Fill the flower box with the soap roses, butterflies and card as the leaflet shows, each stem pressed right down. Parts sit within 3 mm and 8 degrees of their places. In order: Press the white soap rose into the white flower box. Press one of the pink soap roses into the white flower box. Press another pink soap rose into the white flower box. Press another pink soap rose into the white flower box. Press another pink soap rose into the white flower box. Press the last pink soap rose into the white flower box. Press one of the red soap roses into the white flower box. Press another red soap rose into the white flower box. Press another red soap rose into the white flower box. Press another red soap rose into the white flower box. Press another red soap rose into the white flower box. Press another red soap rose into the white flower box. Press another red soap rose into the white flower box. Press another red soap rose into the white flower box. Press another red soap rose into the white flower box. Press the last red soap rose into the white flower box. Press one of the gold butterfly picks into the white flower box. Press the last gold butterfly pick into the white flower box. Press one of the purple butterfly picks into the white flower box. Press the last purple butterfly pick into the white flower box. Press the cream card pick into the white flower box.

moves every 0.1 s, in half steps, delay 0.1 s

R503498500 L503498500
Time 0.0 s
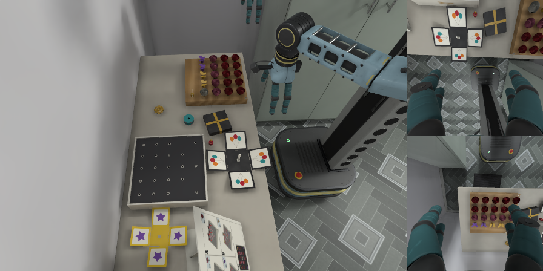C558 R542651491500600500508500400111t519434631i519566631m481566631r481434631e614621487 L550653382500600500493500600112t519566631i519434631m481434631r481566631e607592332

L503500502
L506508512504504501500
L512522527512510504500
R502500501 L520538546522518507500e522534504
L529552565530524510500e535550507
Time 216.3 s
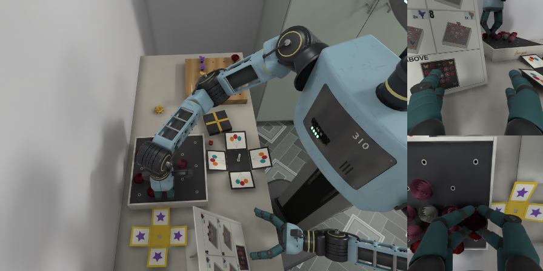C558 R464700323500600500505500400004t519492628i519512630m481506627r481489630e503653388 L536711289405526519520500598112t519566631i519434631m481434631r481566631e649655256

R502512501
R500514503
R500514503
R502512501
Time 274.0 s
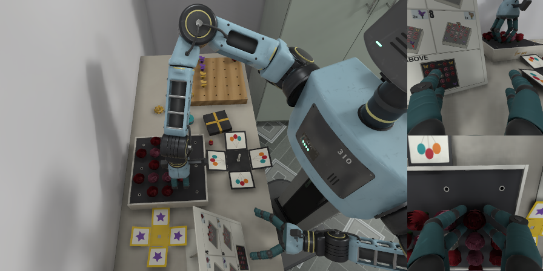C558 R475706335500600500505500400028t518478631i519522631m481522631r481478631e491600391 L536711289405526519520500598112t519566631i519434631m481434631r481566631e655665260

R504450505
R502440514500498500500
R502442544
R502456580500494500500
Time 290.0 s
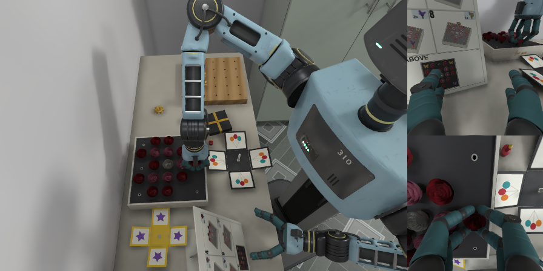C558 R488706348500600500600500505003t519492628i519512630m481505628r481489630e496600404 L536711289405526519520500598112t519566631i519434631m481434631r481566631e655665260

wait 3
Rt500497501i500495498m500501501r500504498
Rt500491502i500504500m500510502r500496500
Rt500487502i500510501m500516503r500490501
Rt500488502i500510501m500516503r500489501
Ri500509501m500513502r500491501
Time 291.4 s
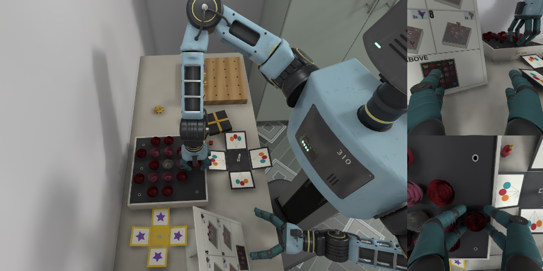C558 R488706348500600500600500505029t519477632i519522631m481523631r481478631e496600404 L536711289405526519520500598112t519566631i519434631m481434631r481566631e655665261

R501452498
R499440504
R495436526
R493442555
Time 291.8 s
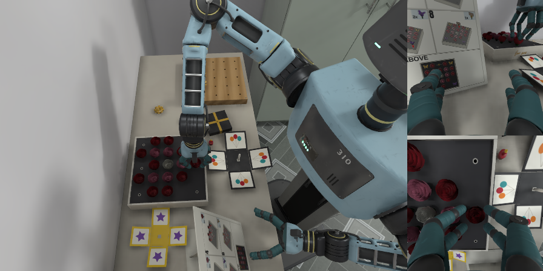C558 R488699348500600500600500505029t519477632i519522631m481523631r481478631e499598408 L536711289405526519520500598112t519566631i519434631m481434631r481566631e655665260

R490458588
R489476613
R489492620
R493502615e587550587
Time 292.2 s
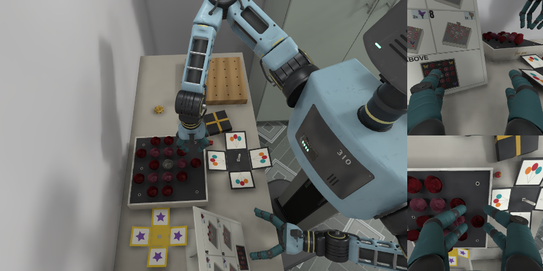C558 R485691361500600499600500505029t519477632i519522631m481523631r481478631e510600425 L536711289405526519520500598112t519566631i519434631m481434631r481566631e655665260

R495502609
R492498610
R490496616
R489496620
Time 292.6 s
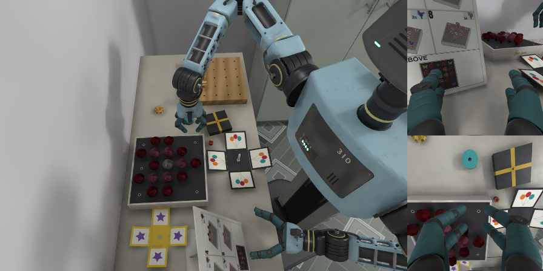C558 R483691383500600499600500506029t519477632i519522631m481523631r481478631e528600436 L536711290405526519520500598112t519566631i519434631m481434631r481566631e655665260

R492498622
R496498620502502501500
R497498619
R499496617
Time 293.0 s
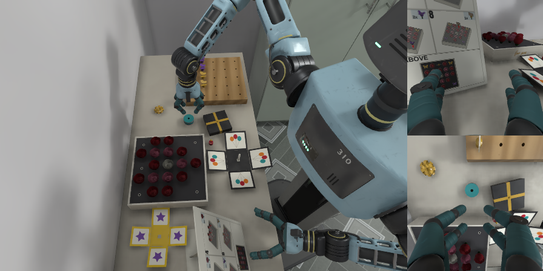C558 R482691404500600499600500505029t519477632i519522631m481523631r481478631e537592436 L536711290405526519520500598112t519566631i519434631m481434631r481566631e655665260

R506498618
R517498619
R531500617
R546500611
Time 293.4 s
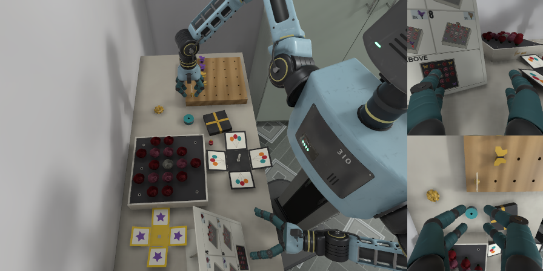C558 R482691423500600499600500505029t519477632i519522631m481523631r481478631e542590436 L536711290405526519520500598112t519566631i519434631m481434631r481566631e655665260

R556506598
R558510585
R549520565
R538528546
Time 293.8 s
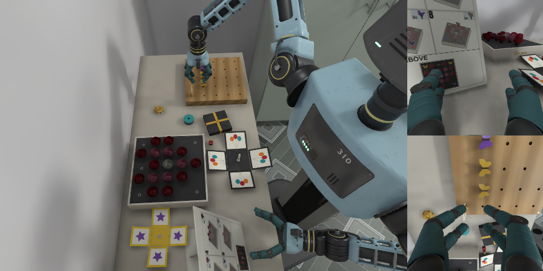C558 R491692441500600499600500505029t519477632i519522631m481523631r481478631e550589437 L536711290405526519520500598112t519566631i519434631m481434631r481566631e655665260

R522530527
R513526513
R506516502
hold
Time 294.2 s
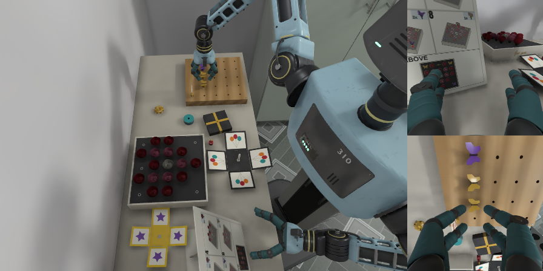C558 R496697448500600499600500505029t519477632i519522631m481523631r481478631e551590438 L536711290405526519520500598112t519566631i519434631m481434631r481566631e655665260

hold
hold
hold
hold
hold
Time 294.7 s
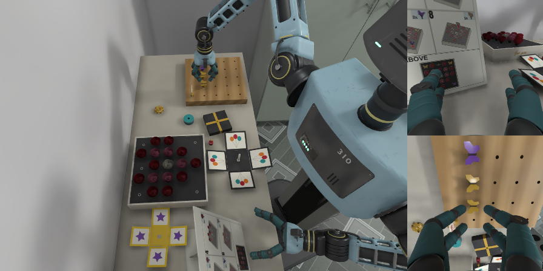C558 R496698448500600500600500505029t519477632i519522631m481523631r481478631e551590438 L536711290405526519520500598112t519566631i519434631m481434631r481566631e655665260

R498498496
hold
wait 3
Rt500494501i500506502m500506502r500494502
Rt500480503i500520504m500520504r500480504
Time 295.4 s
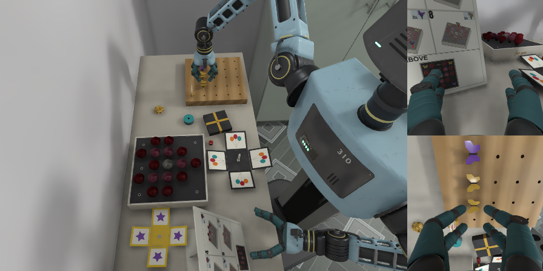C558 R496698447500600500600500505029t519477632i519522631m481523631r481478631e550590438 L536711290405526519520500598112t519566631i519434631m481434631r481566631e655665260

Rt500469502i500534502m500534502r500466502
Rt499468498i500537498m500537498r500464498
Rt499475496i500527496r500473496
Rr500485497
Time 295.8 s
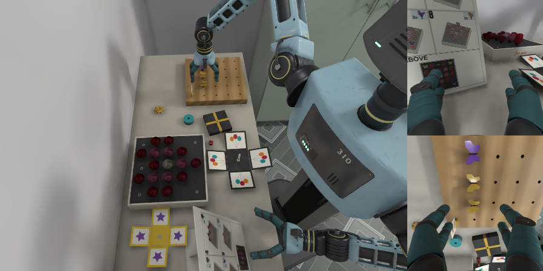C558 R496698447500600500600500505104t518440632i519560633m481560633r481441633e550590438 L536711290405526519520500598112t519566631i519434631m481434631r481566631e655665260

Rt500494499
hold
Rt500506500i500494500m500495500r500506500
Rt500512500i500488500m500489500r500512500
Rt500512500i500488500m500489500r500511500
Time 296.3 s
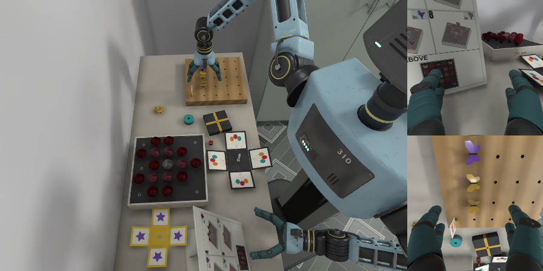C558 R496698447500600500600500505111t518435631i519564631m481564631r481435631e550590438 L536711290405526519520500598112t519566631i519434631m481434631r481566631e655665260

Rt500511500i500489500m500490500r500511500
Rt500511500i500489500m500490500r500511500
Rt500511500i500489500m500490500r500511500
Rt500511500i500489500m500490500r500510500
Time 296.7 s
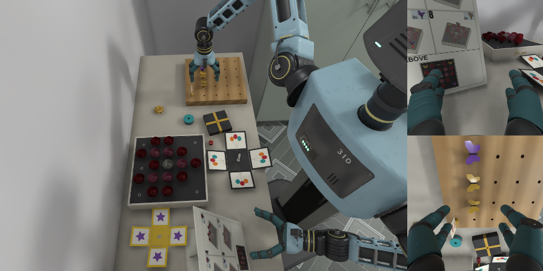C558 R496698447500600500600500505079t518453631i519548631m481550632r481451632e550590438 L536711290405526519520500598112t519566631i519434631m481434631r481566631e655665260

Rt500511500i500489500m500490500r500510500
Rt500511500i500489500m500490500r500511500
Rt500512500i500489500m500489500r500511500
Rt500512500i500488500m500489500r500511500
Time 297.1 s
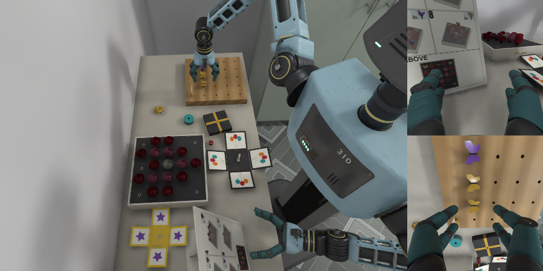C558 R496698447500600500600500505056t518465631i519537631m481539632r481462632e550590438 L536711290405526519520500598112t519566631i519434631m481434631r481566631e655665260

Rt500505500i500488500m500488500r500512500
Rt500505499i500494499m500489499r500506499
Ri500495499m500494499r500506499
Ri500496499m500497499r500504499
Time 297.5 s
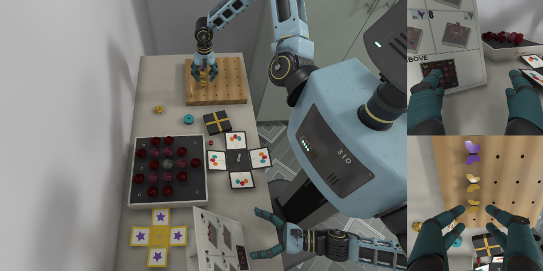C558 R496698447500600500600500505033t518475631i519525631m481526632r481474632e550590438 L536711290405526519520500598112t519566631i519434631m481434631r481566631e655665260

Rt500505499i500492498m500493498r500509498
Rt500501500i500498500m500497500r500502500
Rt500504500i500495499m500493499r500506499
Rt500498501i500503501m500502501r500498501
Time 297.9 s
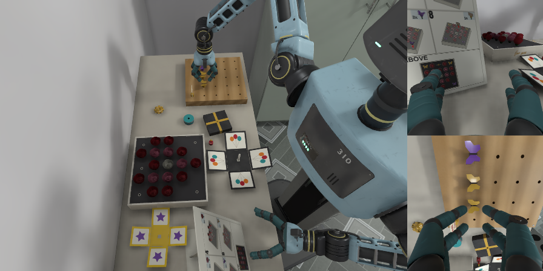C558 R496698447500600500600500505024t518479630i519519630m481520630r481480630e550590438 L536711290405526519520500598112t519566631i519434631m481434631r481566631e655665260

hold
Rm500503501
hold
hold
R500508493t500498500i500502500m500502500r500497500
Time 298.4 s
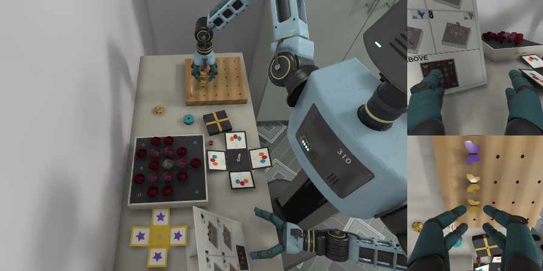C558 R496698447500600500600500505028t518478631i519522631m481522631r481478631e550590438 L536711290405526519520500598112t519566631i519434631m481434631r481566631e655665260

R500518490
R498528486i500502500m500502500r500498500
R498528486
R498524486
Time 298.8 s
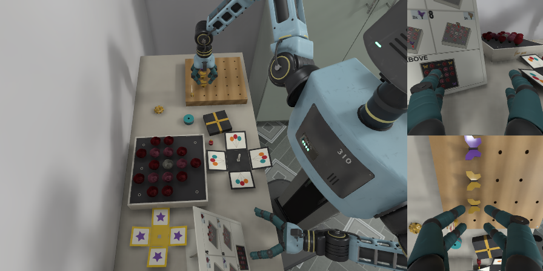C558 R496702446500600500600500505031t518476631i519524631m481524631r481476631e548592438 L536711290405526519520500598112t519566631i519434631m481434631r481566631e655665260

R498518489
R499510492
hold
hold
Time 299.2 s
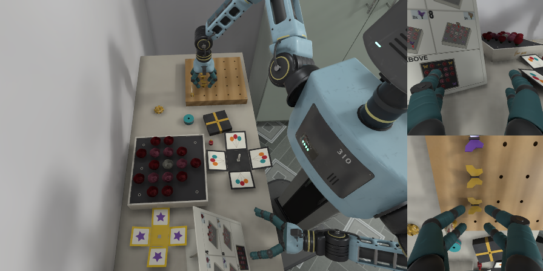C558 R495704444500600500600500505032t518476631i519524631m481524631r481476631e546593439 L536711290405526519520500598112t519566631i519434631m481434631r481566631e655665260

hold
R501500506501500498500t500498500i500502500m500502500r500498500
R500500513
R502502524
R500502530
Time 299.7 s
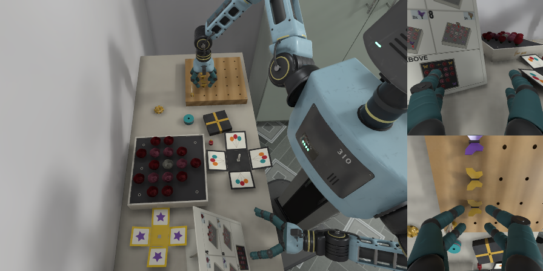C558 R495705446501600500600499505035t518474631i519526631m481525631r481474631e546594439 L536711290405526519520500598112t519566631i519434631m481434631r481566631e655665260

R500502533
R499502527
R500502523502498501500
R499500517
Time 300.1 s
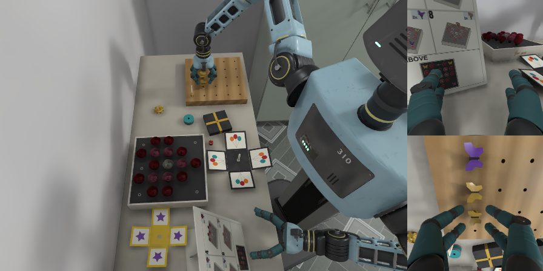C558 R495705452501600500600499505035t518474631i519526631m481526631r481474631e546595440 L536711290405526519520500598112t519566631i519434631m481434631r481566631e655665260

R500500510
hold
hold
hold
hold
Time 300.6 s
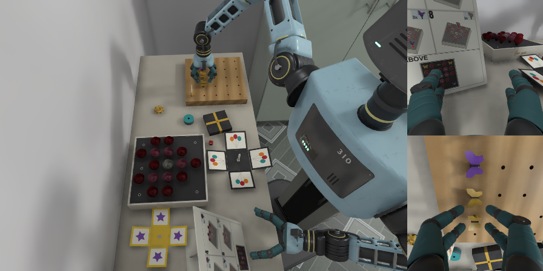C558 R495706453500600500600500506035t518474631i519526631m481526631r481474631e546596440 L536711290405526519520500598112t519566631i519434631m481434631r481566631e655665260

R497502500
R496506502
R499510502
R500512500
R501512498
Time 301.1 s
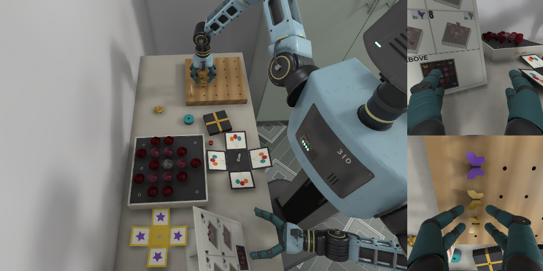C558 R495707454500600500600500506035t518474631i519526631m481526631r481474631e546597440 L536711290405526519520500598112t519566631i519434631m481434631r481566631e655665260

R501512498
R501510498
R501510498
R501510498
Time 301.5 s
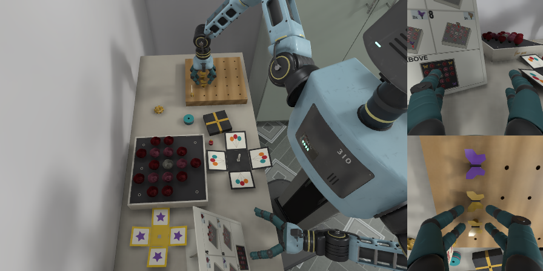C558 R495709454500600500600500506035t518474631i519526631m481526631r481474631e544598441 L536711290405526519520500598112t519566631i519434631m481434631r481566631e655665260

R500510497
hold
hold
hold
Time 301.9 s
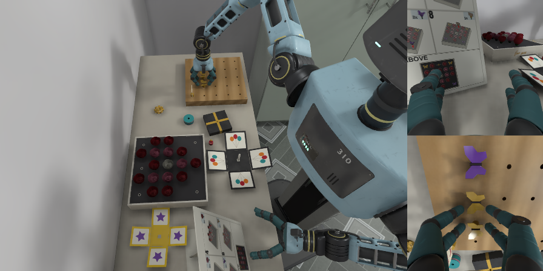C558 R495711454500600500600500506035t518474631i519526631m481526631r481474631e544599441 L536711290405526519520500598112t519566631i519434631m481434631r481566631e655665260

Rm500493500r500508500
Rm500489498r500510498
Rm500488497r500512497
Rm500488496r500511496
Rm500490497r500510497
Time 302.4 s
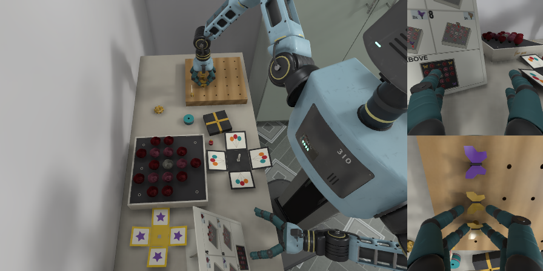C558 R495711454500600500600500506035t518474631i519526631m481514629r481486629e544599441 L536711290405526519520500598112t519566631i519434631m481434631r481566631e655665260

Rm500490497r500509498
Rm500490496r500509497
Rm500490496r500509497
hold
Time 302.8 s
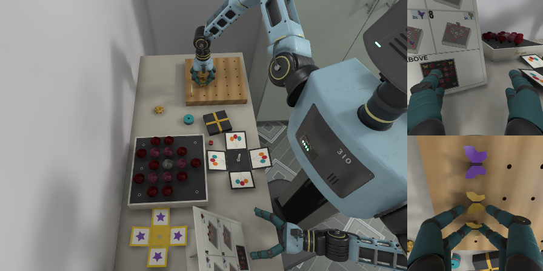C558 R495711454500600500600500506035t518474631i519526631m481512629r481486629e544599441 L536711290405526519520500598112t519566631i519434631m481434631r481566631e655665260

hold
R501492498
R501482498
R501472498
R501464498
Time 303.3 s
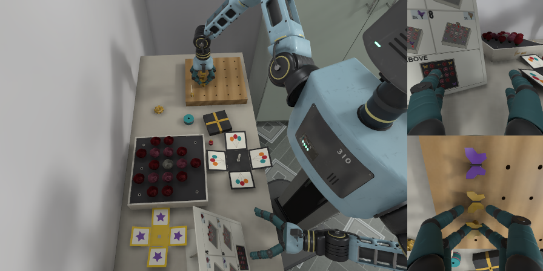C558 R495709454500600501600500506035t518474631i519526631m481512629r481486629e544598441 L536711290405526519520500598112t519566631i519434631m481434631r481566631e655665260

R501456498
R500448500
R499448502e526484495
R500456500
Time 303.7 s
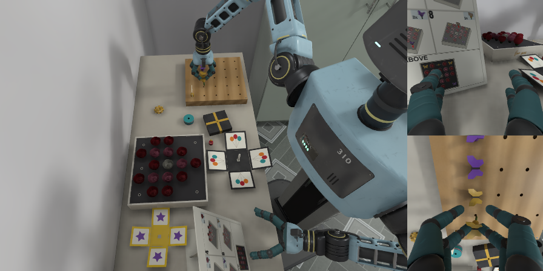C558 R495701454500600501600500506036t518474631i519526631m481512629r481486629e547594439 L536711290405526519520500598112t519566631i519434631m481434631r481566631e655665260

R501474498
hold
hold
hold
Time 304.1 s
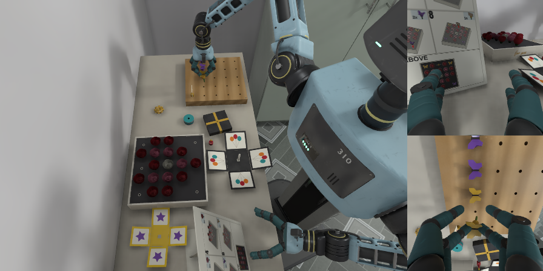C558 R495697454500600500600500506036t518474631i519526631m481512629r481486629e550592439 L536711290405526519520500598112t519566631i519434631m481434631r481566631e655665260

R500486497500502500500
R498474496
R493458490
R486450479
R470450460
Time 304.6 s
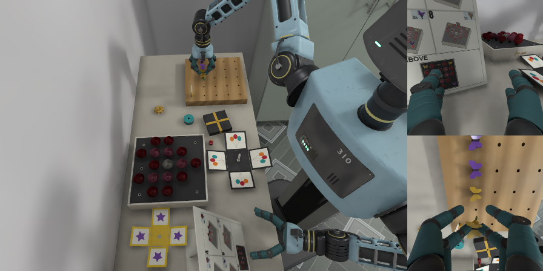C558 R494692453500600501600500505036t518474631i519526631m481512629r481486629e552590437 L536711290405526519520500598112t519566631i519434631m481434631r481566631e655665260

R456456439
R438470420
R428484407
R421494399497500500500
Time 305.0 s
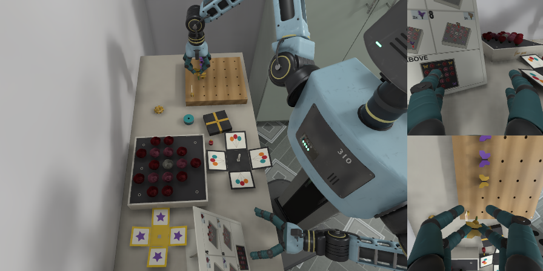C558 R487686444500600501600500505036t518474631i519526631m481512629r481486629e550588436 L536711290405526519520500598112t519566631i519434631m481434631r481566631e655665260

R422498395
R424500395
R427500394
R427500394
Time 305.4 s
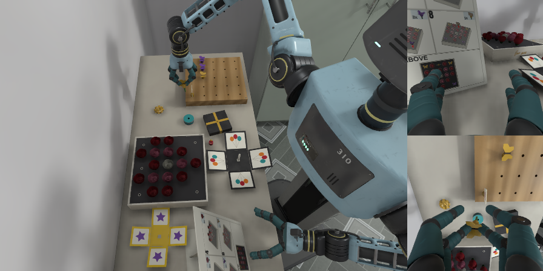C558 R474685427501600500600499505036t518474631i519526631m481512629r481486629e538592437 L536711290405526519520500598112t519566631i519434631m481434631r481566631e655665261

R428498397
R432498405
R439498415
R443498429e443560486
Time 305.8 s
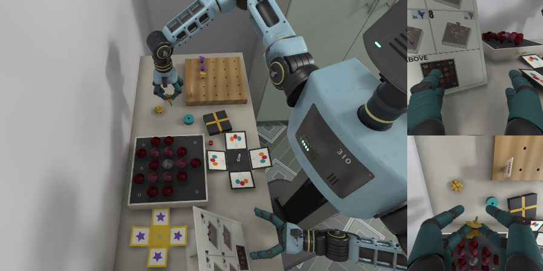C558 R461685409501600500600499505036t518474631i519526631m481512629r481486629e526603437 L536711290405526519520500598112t519566631i519434631m481434631r481566631e655665261

R440496424500502503500e430498454
R432496411
R426500393499500502500
R425510390
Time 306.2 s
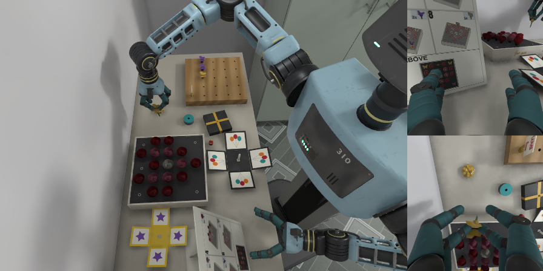C558 R449684394501600501600499504036t518474631i519526631m481512629r481486629e509603425 L536711290405526519520500598112t519566631i519434631m481434631r481566631e655665261

R432520401
R446530419
R467540445
R486546469
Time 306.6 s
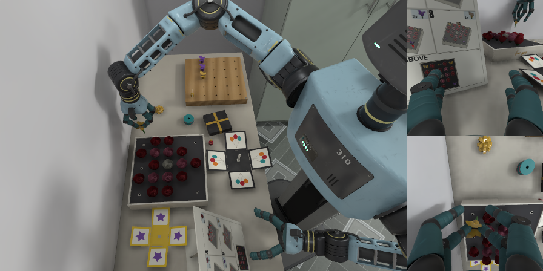C558 R438688379502600501600498504036t518474631i519526631m481512629r481487629e499602412 L536711289405526519520500598112t519566631i519434631m481434631r481566631e655665261

R497540488
R500530497
R500516500
R500508500
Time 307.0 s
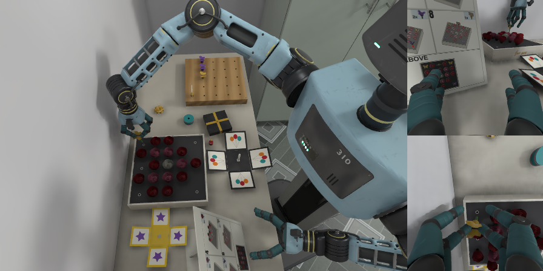C558 R436695375501600500600499504036t518474631i519526631m481512629r481487629e496605407 L536711289405526519520500598112t519566631i519434631m481434631r481566631e656665261

hold
hold
R503498500
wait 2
R503498500
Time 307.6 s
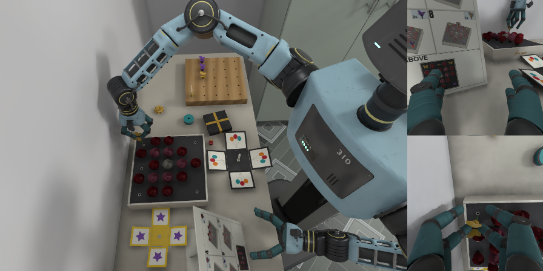C558 R436696375500600500600500504036t518474631i519526631m481512629r481487629e495606407 L536711289405526519520500598112t519566631i519434631m481434631r481566631e655665260

R504498501
hold
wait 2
R504502501
R507506500
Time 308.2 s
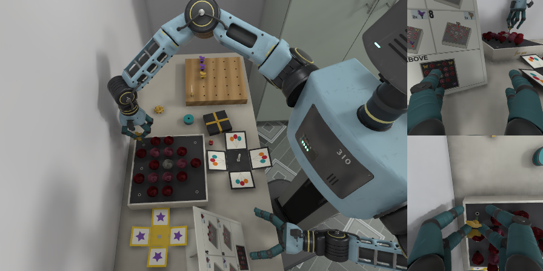C558 R436696375500600500600500504036t518474631i519526631m481512629r481487629e496605408 L536711289405526519520500598112t519566631i519434631m481434631r481566631e655665260

R507510500
R506510502
R504506501
hold
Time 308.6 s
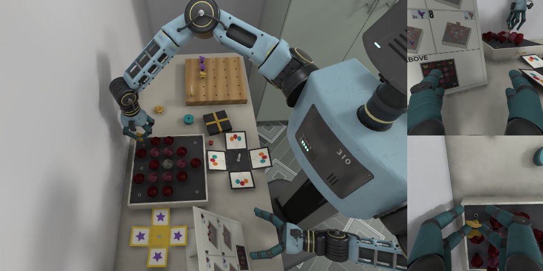C558 R437698375500600500600500504036t518474631i519526631m481512629r481487629e496606408 L536711289405526519520500598112t519566631i519434631m481434631r481566631e655665260

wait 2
R501498498
R501500498
hold
R500500500
hold
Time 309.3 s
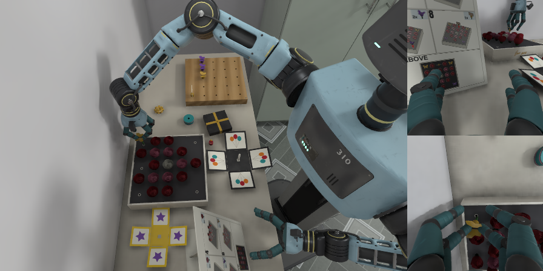C558 R437698375500600500600500504036t518474631i519526631m481512629r481487629e495606408 L536711289405526519520500598112t519566631i519434631m481434631r481566631e655665260

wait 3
R501500498
R501504498
R498506499
R500506500
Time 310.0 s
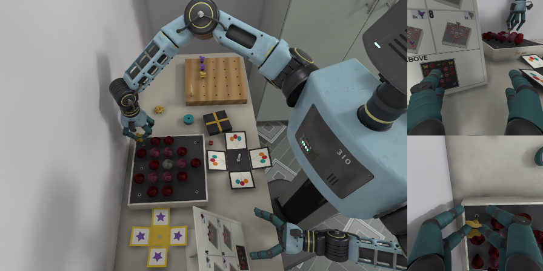C558 R437699375500600500600500504036t518474631i519526631m481512629r481487629e495606407 L536711289405526519520500598112t519566631i519434631m481434631r481566631e655665260

R503506500
R506506499
R507506500
R507506500
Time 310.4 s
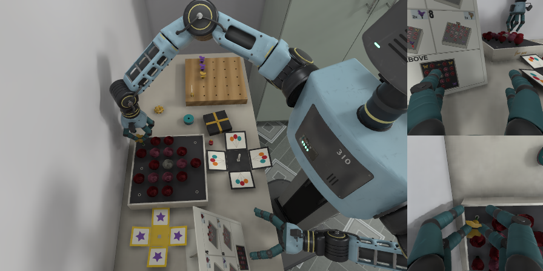C558 R437700375500600500600500504036t518474631i519526631m481512629r481487629e495607407 L536711289405526519520500598112t519566631i519434631m481434631r481566631e655665260

R506506499
R506506499
R507506498
R507506498
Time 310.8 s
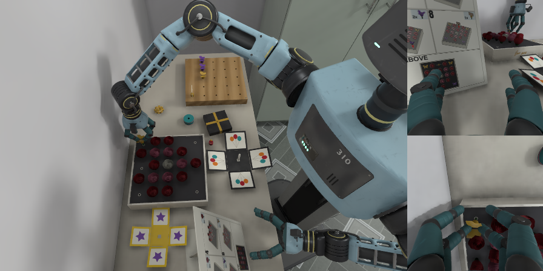C558 R437702375500600500600500504036t518474631i519526631m481512629r481487629e495607407 L536711289405526519520500598112t519566631i519434631m481434631r481566631e655665260

R506504499
hold
hold
hold
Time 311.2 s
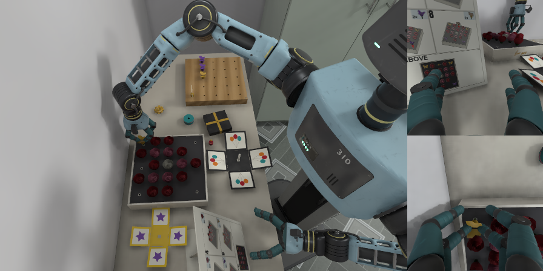C558 R438703375500600500600500504036t518474631i519526631m481511629r481487629e495608407 L536711289405526519520500598112t519566631i519434631m481434631r481566631e655665260

R503500500500498500500t500505500i500495500m500505502r500496502
R504502498500496500500
R504506498500496500500t500505500
R502506497500494500500t500505500i500495500
